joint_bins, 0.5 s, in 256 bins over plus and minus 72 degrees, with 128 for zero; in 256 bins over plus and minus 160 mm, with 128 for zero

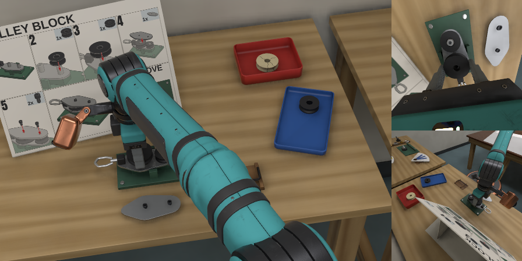R joints 44 13 90 0 77 -69, 583 -505 902, 0 0 -100, -42 91 0, 55. Base. Camera 154 231 1877, 25 -63 -74, -95 -30 -6

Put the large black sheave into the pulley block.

128 128 129 128 126 128 105 128 128 128
